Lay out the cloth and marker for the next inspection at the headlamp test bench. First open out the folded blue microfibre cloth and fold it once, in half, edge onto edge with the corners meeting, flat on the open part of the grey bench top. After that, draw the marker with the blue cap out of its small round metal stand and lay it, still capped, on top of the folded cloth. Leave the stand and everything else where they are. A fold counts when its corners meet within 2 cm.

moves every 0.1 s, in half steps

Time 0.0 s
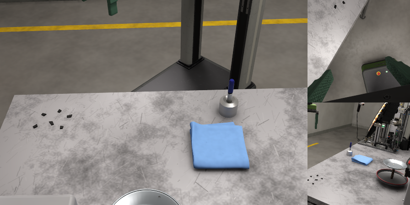C543 R461629487500600500429500571110e473562509

R500500500500500500460
R511500488500496500460
R530500471499490502460
R555500446501482503471
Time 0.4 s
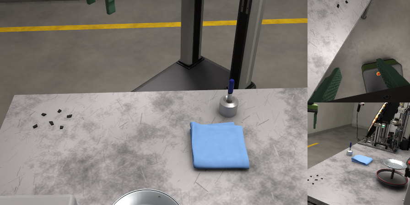C543 R463629485500600500428500569074e474562507

R575500425501474503500
R587500411501470503500
R593500405500468504500
R597500402500468504500
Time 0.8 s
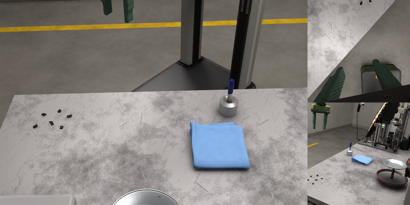C543 R476629472498600501418498557059e486562495

R599500402500468504500
R599500402501468503500
R598500403501466503500
R597500402501466503500
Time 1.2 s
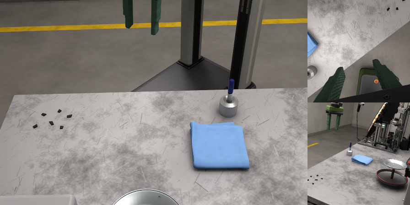C543 R494629453495600501408495539059e501562479

R597500402500466504500
R599500402500468504500
R599500402503468504500
R598500403503468504500
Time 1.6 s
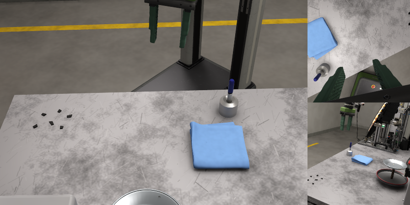C543 R510629437492600501403492521059e516562463

R597500402503468504500
R589500412501470503500
R574500427501474503500
R550500450
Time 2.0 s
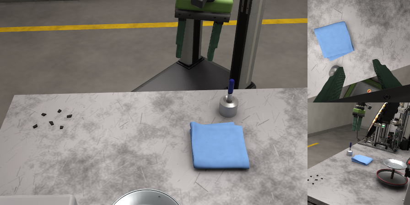C543 R524629423490599501401490505059e530562449

R527500471500490500500
hold
hold
hold
hold
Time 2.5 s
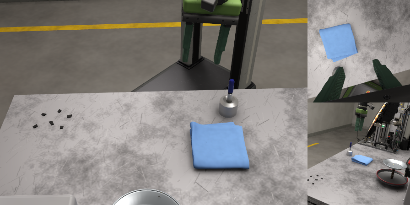C543 R526629421490599501401490502059e533562445

R500502500
R500512500e501512503
R500524500e501526503
R500540500e501540503
R500554500e499550502
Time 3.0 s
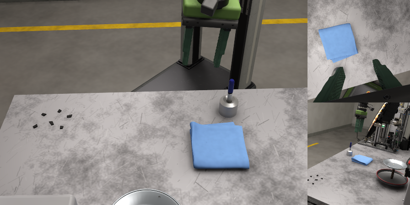C543 R526632421490599500401490502059e533566445

R500566500e497556501
R500572500e497558501
R500572500e497560501
R500572500e499560502
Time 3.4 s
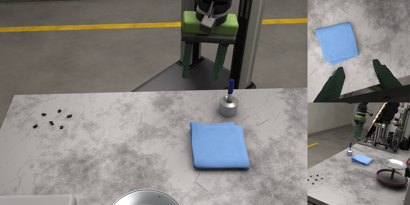C543 R526642421490600500401490502059e533575445

R500572500e499560502
R500572500e499560502
R500570500e499560502
R500572500e499560502
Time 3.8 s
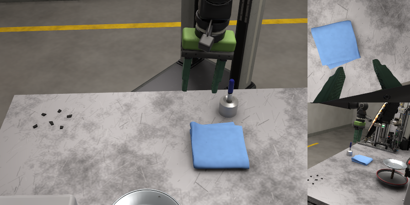C543 R526652421490600500400490502059e533585445

R500572500e499560502
R500572500e499560502
R500570500e499560502
R500572500e499560502
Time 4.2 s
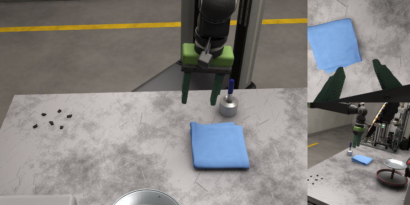C543 R526662421490600500400490502059e533595445

R500572500e499560502
R500566500e502560501
R500556500e504558502
R500542500e504542502
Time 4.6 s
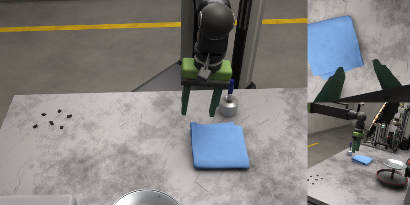C543 R526672421490600500401490502059e533605446

hold
hold
hold
hold
R507500504
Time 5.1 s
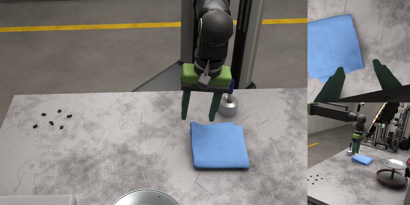C543 R526675421490599500401490502059e533608445

R512500507
R512500507
hold
hold
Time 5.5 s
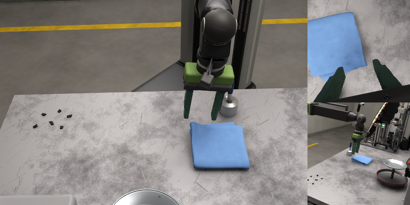C543 R527675422490599500401490502059e535608446

hold
hold
R500510500e503510504
R500526500e503526504
R500544500e501542503
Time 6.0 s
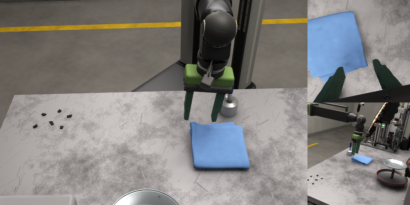C543 R528677422490599500401490502059e535609446

R500552500e501552503
R500548500e501548503
Re501532503
R500514500
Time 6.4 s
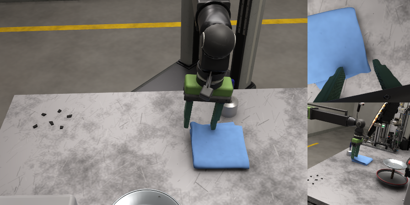C543 R528684422490599500401490502059e535617446

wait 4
R500502500
R500504500
R500506500
R500506500
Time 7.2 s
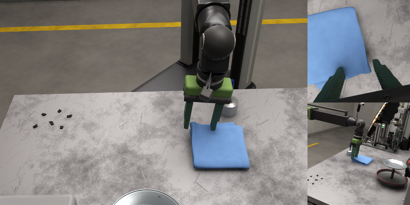C543 R528684422490599500401490502059e535618446

R500508500
R500508500
R500510500
R500510500
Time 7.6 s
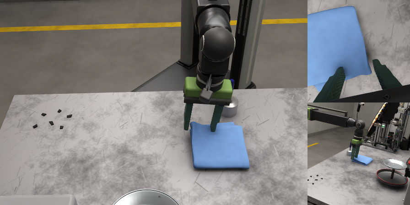C543 R528686422490599500401490502059e535619447

R500512500
R500512500
R500514500
R500500500e500500500
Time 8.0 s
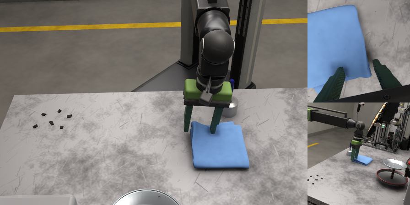C543 R528688422490599500401490502059e535621447

hold
hold
hold
hold
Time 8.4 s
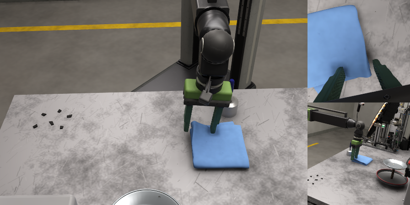C543 R528687422490600500401490502059e534621447

R500500500500500500460
R500500500500500500460
R500500500500500500460
R498500499500500500490
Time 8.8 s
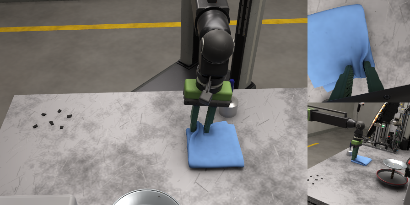C543 R528687422490600500401490502019e534621447

R498500499500500500490
R500500500500500500490
R500500500500500500490
R500500500500500500492
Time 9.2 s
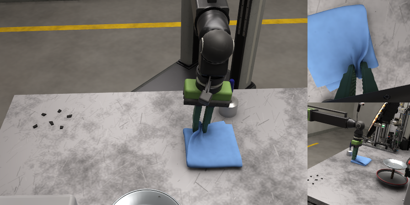C543 R528687422490600500400490502013e534621447

R500500500500500500493
R500500500500500500495
hold
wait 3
R499500497491500500500
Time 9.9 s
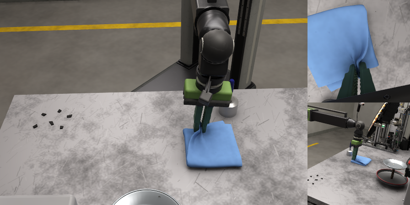C543 R528687422490600500400490502008e534621447

R497498496482500499500
R498496495470498497500
R497490494462498495500
R497482494455498494500
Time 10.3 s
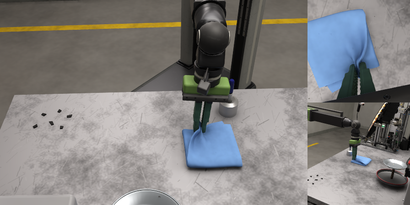C543 R528687421492598484400492503008e534621455

R497474494453498495500
R497468494453498495500
R497460494453498495500
R497454494451498494500
